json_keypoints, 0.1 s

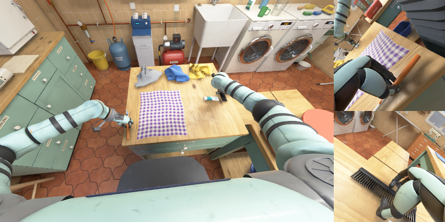R 577 -449 824, 21 -2 -98, -6 -100 1, 18, tips 14 18 91, 14 59 92, 5 37 54. L 379 182 841, -1 0 -100, 0 100 0, 6, tips 13 -26 105, 17 -46 106, 2 -44 106. Base. Head -6 54. Camera 98 -7 1424, 53 -6 -85, -10 -100 1
{"right": {"points": [552.7, -446.5, 941.0, 578.6, -429.9, 823.4, 576.3, -467.5, 823.7], "thumb": [14.4, 17.7, 90.7], "index": [14.2, 58.9, 92.1], "middle": [5.3, 37.0, 53.9]}, "left": {"points": [379.7, 182.5, 960.7, 379.1, 195.5, 840.7, 379.2, 169.1, 840.7], "thumb": [13.3, -26.0, 104.7], "index": [17.3, -45.6, 105.7], "middle": [2.5, -44.3, 105.8]}, "base": [0.0, 0.0, 0.000], "head": [-0.100, 0.949]}

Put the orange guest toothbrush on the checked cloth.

{"right": {"points": [550.8, -446.4, 952.7, 576.6, -431.2, 835.1, 574.5, -466.1, 835.4], "thumb": [13.4, 18.2, 89.8], "index": [14.2, 54.9, 90.0], "middle": [5.3, 37.5, 53.5]}, "left": {"points": [379.7, 182.6, 972.8, 379.0, 192.4, 852.8, 379.1, 172.4, 852.9], "thumb": [13.7, -37.1, 101.7], "index": [16.9, -38.9, 103.3], "middle": [3.2, -39.3, 103.5]}}
